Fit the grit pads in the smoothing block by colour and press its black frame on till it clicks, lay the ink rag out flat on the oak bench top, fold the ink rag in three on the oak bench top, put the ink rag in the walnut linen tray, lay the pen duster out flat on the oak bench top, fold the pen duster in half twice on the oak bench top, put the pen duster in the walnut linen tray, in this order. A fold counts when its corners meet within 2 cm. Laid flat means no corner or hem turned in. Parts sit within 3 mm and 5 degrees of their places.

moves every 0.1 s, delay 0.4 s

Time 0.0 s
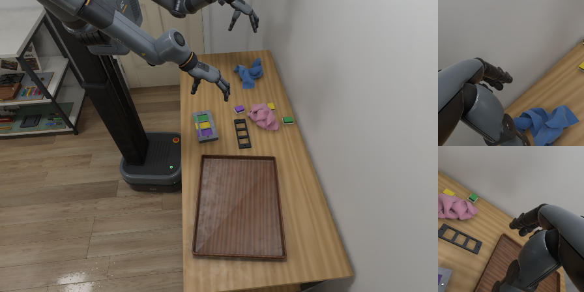C554 R491655422500600499600500496096t517487622i529606624m506607625r482607621e396553408 L526662538501600499400501504096t517513622i529394623m506393625r482393621e445660591

hold
B500500505
B500500519
R500500501 L500500501 B500500538
L500500503 B500500554
R501499504 B500500563
B500500564
B500500560
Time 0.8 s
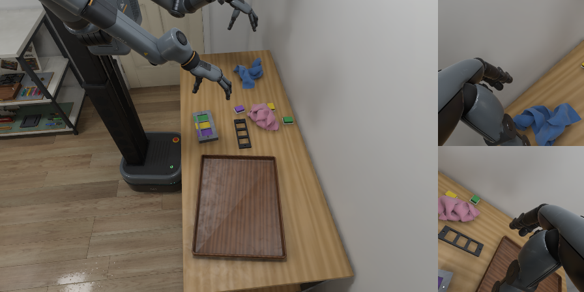C554 R493655425500600500600500500096t517487622i529606624m506607625r482607621e397553408 L525661543501600500400501501096t517513622i529394623m506393625r482393621e444660592

B500500548
B500500533
R500500498 B500500514
R500500497 L501500497
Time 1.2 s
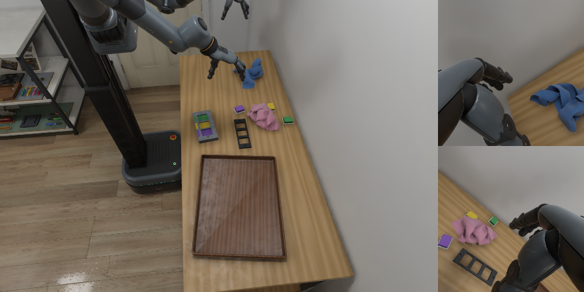C554 R507655448500600499598500518096t517487622i529606623m506607625r482607621e415553413 L516662570501600499402501483096t517513622i529394623m506393625r482393621e428660602

hold
hold
hold
hold
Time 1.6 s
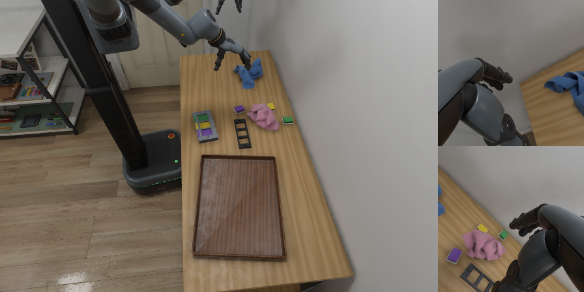C554 R511655459500600499597500526096t517487622i529606623m506607625r482607621e424552418 L510662581501600499403501474096t517513622i529394623m506393625r482393621e417660607

hold
hold
Rm500488501r501494501
Rm500457489r503467498
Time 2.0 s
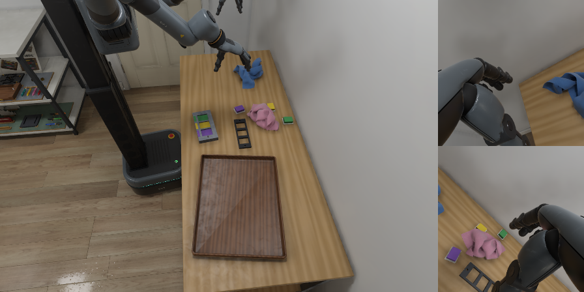C554 R511655458500600499597500526096t517487622i529606623m506607625r482607621e424552417 L511662580501600500403501475096t517513622i529394623m506393625r482393621e418660607

Ri500499500m500442465r505439475
Rm500456456r504445454
Rm500480466r502470451
Rr500492473
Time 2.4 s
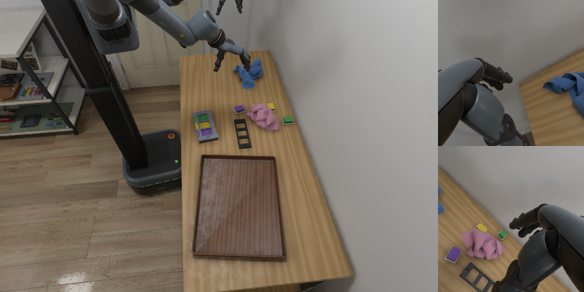C554 R511655458500600499597500526096t517487622i529606623m506599625r482602622e424552417 L511662580501600500403501475096t517513622i529394623m506393625r482393621e418660607

Rm500498493
Rm500500496r500500495
R500503501t500505501i499490501m500500497r500501496
R501510503500499500500t500510502i499485502e507516481
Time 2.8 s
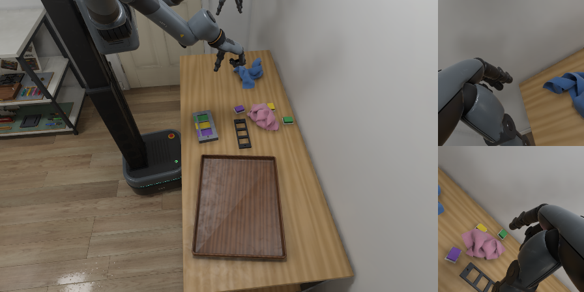C554 R511655458500600499597500526071t517487622i529605624m506545581r487540574e424552417 L511662580501600500403501475096t517513622i529394623m506393625r482393621e418660607

R502518505500498500500t500510501i499485501
R503527507500498500500t500512500i500494500
R504531509500498500500t500510500i500496500
R504528509500497500500t500506500e520537478
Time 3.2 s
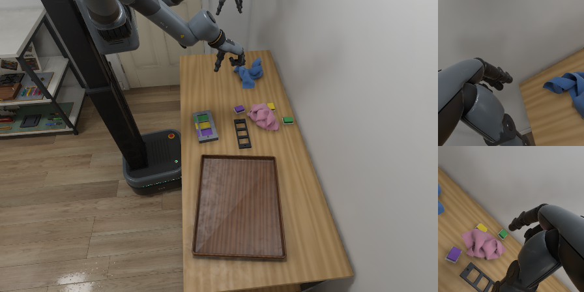C554 R511656459500600499597500526065t517490623i528599625m506544575r487540567e424553417 L511662580501600500403501475096t517513622i529394623m506393625r482393621e418660607

R504525508t500503500i500496500
R504523507500498499500i500499500e516524492
R504524507500498499500e520509505
R503528509500498500500e525501515
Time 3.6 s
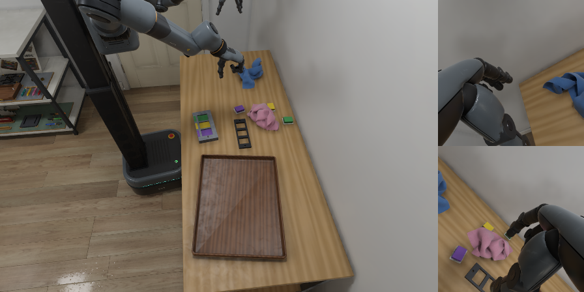C554 R512667462500600499596501529046t517504623i527588625m506544575r487540567e432567404 L511662580501600500403501475096t517513622i529394623m506393625r482393621e418660607

R503531510501497500500e527504517
R504533511501497500500
R503533511501497500500
R502528508501498500500e521512513
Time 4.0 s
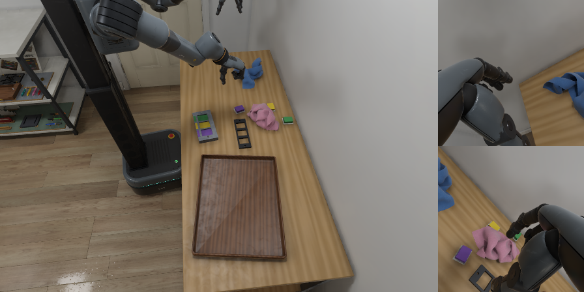C554 R514678465500600499595500532043t517506623i527586625m506544575r487540567e440576402 L511661580501600500403501475096t517513622i529394623m506393625r482393621e418660607

R501520505501498500500
R500510504
hold
hold
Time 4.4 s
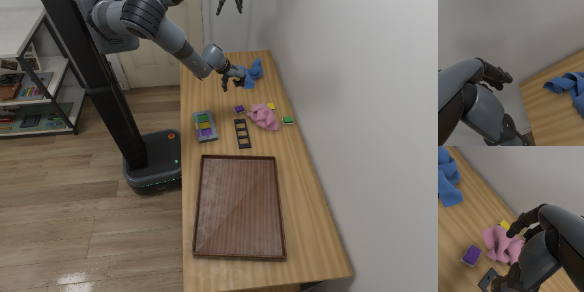C554 R516692469500600499593500536043t517506623i527587625m506544575r487540567e452580409 L511662580501600500403501475096t517513622i529394623m506393625r482393621e418660607

hold
hold
hold
hold
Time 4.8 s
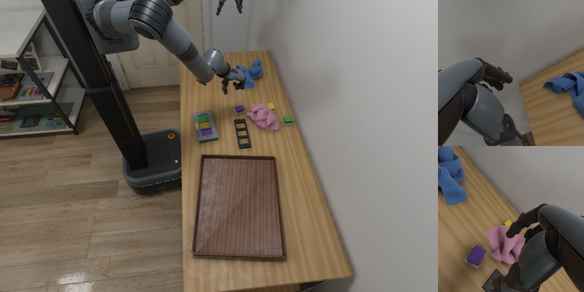C554 R516695471500600500593500537043t517506623i527587625m506544575r487540567e456582412 L511662580501600500403501475096t517513622i529394623m506393625r482393621e418660607

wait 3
R500500499
R502498495500502500500
R504496488501506499500
R506494481502510499500
R507492472503514499500e486498488
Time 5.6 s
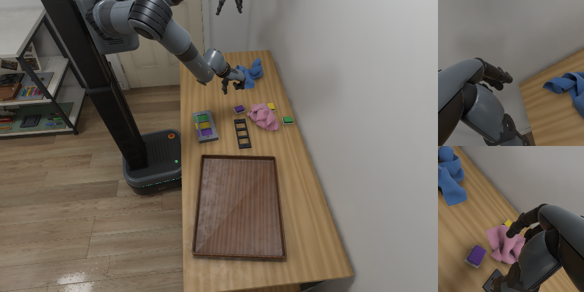C554 R516695471500600500593500537043t517506623i527587625m506544575r487540567e456582412 L511662580501600500403501475096t517513622i529394623m506393625r482393621e418660607

R508489465504517498500
R508488459504519498500
R506490454505521498500
R501494454506522499500e470511476
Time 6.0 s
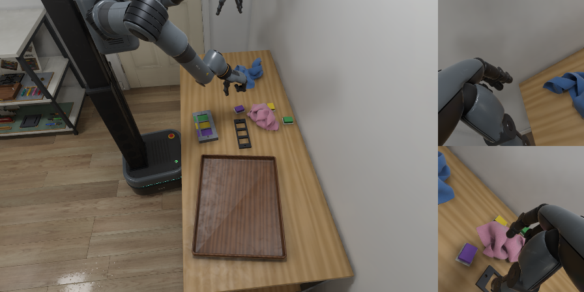C554 R518693464501600502596498527043t517506623i527587625m506544575r487540567e453582409 L511662580501600500403501475096t517513622i529394623m506393625r482393621e418660607

R496500458508523500500
R491507466510523502500
R484516478513521505500e470534478
R482522495514517506500e473543481
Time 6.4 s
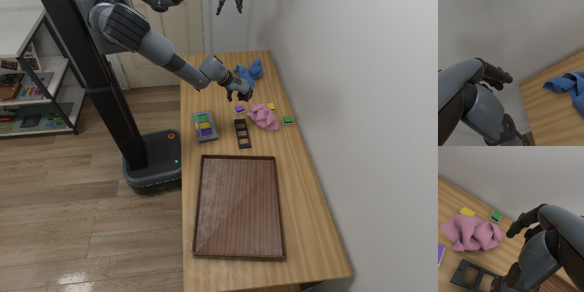C554 R521689446505599509600495497043t517506623i527587625m506544575r487540567e443584400 L511662580501600500403501475096t517513622i529394623m506393625r482393621e418660607

R484526513512510506500e483547488
R490524522506499505500e493542494
R500516527499488502500e503535499 Le501500500
R507510528494480499500
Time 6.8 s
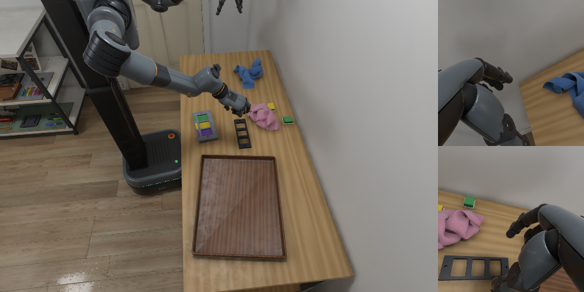C554 R517693435505597524594504465043t517506623i527587625m506544575r487540567e429594390 L511662580501600500403501475096t517513622i529394623m506393625r482393621e418660607

R509508529492477498500
R508506530492477497500
R508505532492477496500
R507503532492478496500
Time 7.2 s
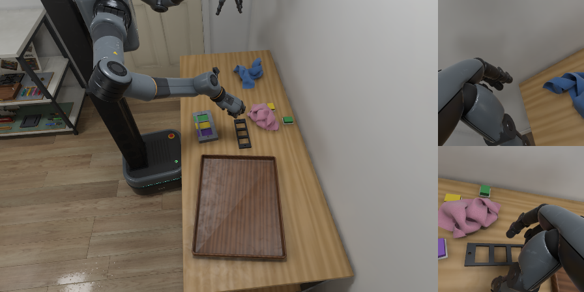C554 R514702444498596529595511472043t517506623i527587625m506544575r487540567e426613387 L511661580501600500403501475096t517513622i529394623m506393625r482393621e418660607

R507502531492479496500e519513509
R506501529493480496500
R505500526494482496500
R503500523495485497500e515505508
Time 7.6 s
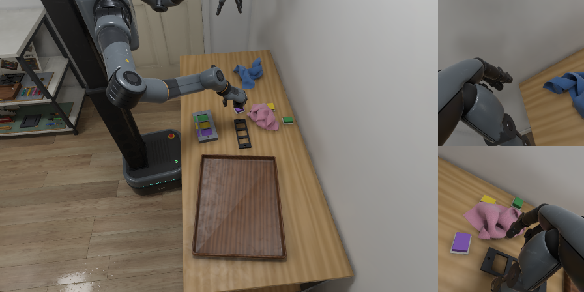C554 R517705457495599516600505505043t517506623i527587625m506544575r487540567e433623389 L511662580501600500403501475096t517513622i529394623m506393625r482393621e418660607

R502499518496489497500
R502499514497491498500
R501500508498494499500
R501499503499498499500
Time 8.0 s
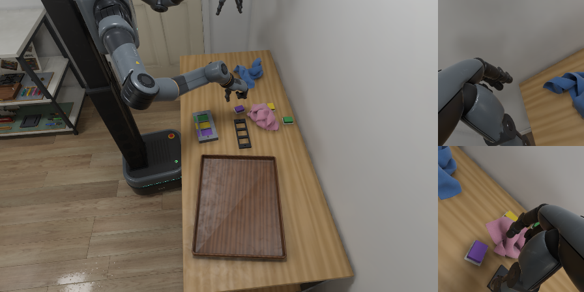C554 R519706469498600504594501533043t517506623i527587625m506544575r487540567e440628393 L511662580501600500403501475096t517513622i529394623m506393625r482393621e418660607

hold
hold
R500501500
R502507502500502500500t500504500i500496500
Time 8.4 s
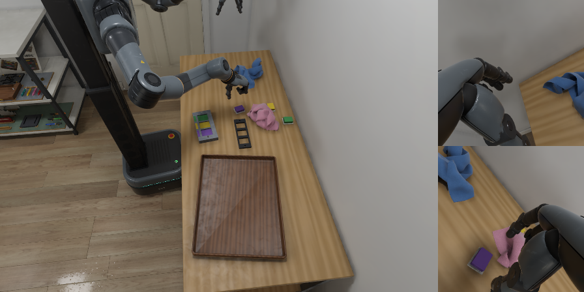C554 R520705474500600499590500544043t517506623i527587625m506544575r487540567e445629396 L511662580501600500403501475096t517513622i529394623m506393625r482393621e418660607

R503514503500504500500
R506523503500507500500t500504500i500496500
R507529504500508499500t499500500i500499500
R508531505500509499500t500507500i499492499m500500499r500500499e502529514
R508530504500509499500t500501500i500499500m500500499r500500501
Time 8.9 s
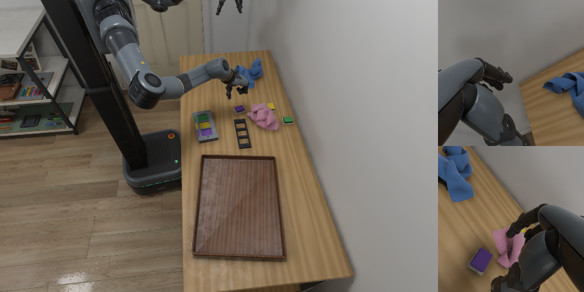C554 R521706474500600499591500542042t517506623i527586625m506544575r487540567e445631396 L511662580501600500403501475096t517513622i529394623m506393625r482393621e418660607

R506524504500507499500t500504500i499495500r500499500
R503518503500506500500t500499500i500503500m500500501r500500501
R502509501
hold
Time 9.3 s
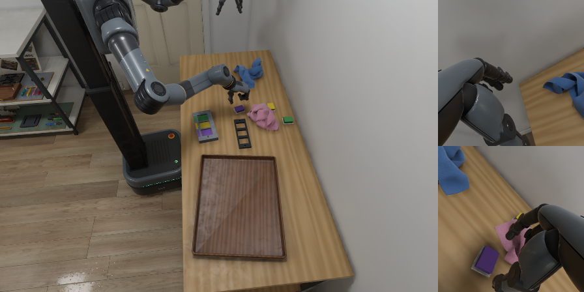C554 R523718476500600499595500532036t517510623i527581625m506544575r487540566e445642402 L511662580501600500403501475096t517513622i529394623m506393625r482393621e418660607

hold
hold
R500507500501500499500
R500514501
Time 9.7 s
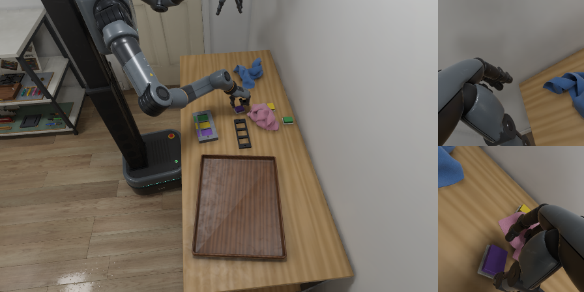C554 R525726477501600499597500523033t517512623i527580625m506544575r487540567e445650406 L511662580501600500403501475096t517513622i529394623m506393625r482393621e418660607

R499516501
R499515500
R500510499
hold
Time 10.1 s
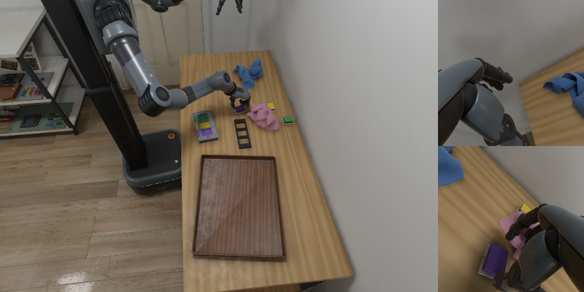C554 R525728477501600500597499523034t517512623i527581625m506544575r487540567e445650406 L511662580501600500403501475096t517513622i529394623m506393625r482393621e418660607

hold
hold
Rt500505500i500495500
hold
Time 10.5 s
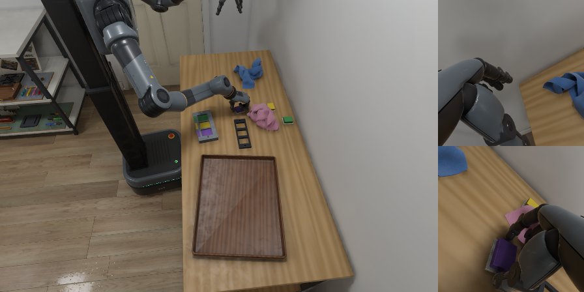C554 R525733477501600500597499523034t517512623i527581625m506544575r487540567e444654408 L511662580501600500403501475096t517513622i529394623m506393625r482393621e418660607

Rt500505500i500495500
Rt500504500i500496500
Rt500503500i500496500
Rt500503500i500496500
Rt500501500i500498500r500500499
Rt501506499i500494499m500500498r500500498
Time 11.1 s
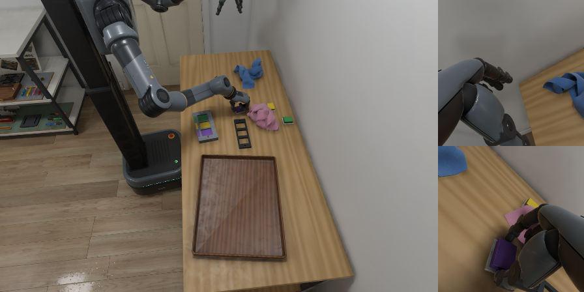C554 R525733477502600500597498523027t517516623i526576625m506544575r487540567e444654408 L511662580501600500403501475096t517513622i529394623m506393625r482393621e418660607

Rt501511498i499490498m500500497r500500497
Rt501513498i499488498r500500497
Rt501513498i499487497m500500497r500500497
Ri499487497m500500497r500500497
Rt502513498m500500497r500500497
Rm500500497r500500497
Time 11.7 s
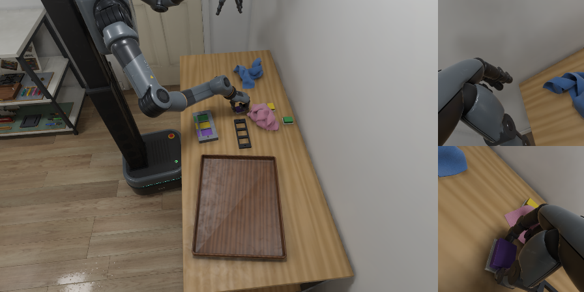C554 R525733477502600500597498523023t517519623i526573625m506544574r487540565e444654408 L511662580501600500403501475096t517513622i529394623m506393625r482393621e418660607

hold
R500498500m500500497r500501497
R500494500
R499490500t503513498m500500497r500501498
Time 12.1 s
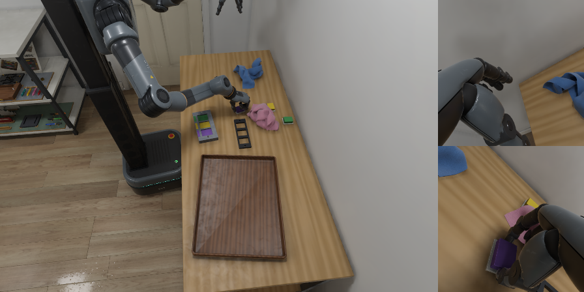C554 R525733477502600500597498523022t516519623i526573625m506544570r487540562e444654408 L511662580501600500403501475096t517513622i529394623m506393625r482393621e418660607

R499486500
R498484499m500501498r500501499
R497483498
R495484496
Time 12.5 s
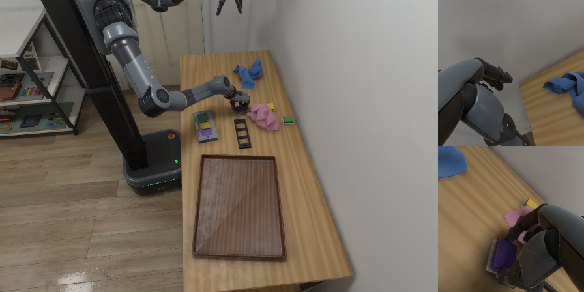C554 R525732477502600500597498523022t516519623i526573625m506544567r487541558e444653408 L511662580501600500403501475096t517513622i529394623m506393625r482393621e418660607

R492486492499501500500e497486489
R487488487500502501500
R481489483500502501500
R477490479500503501500
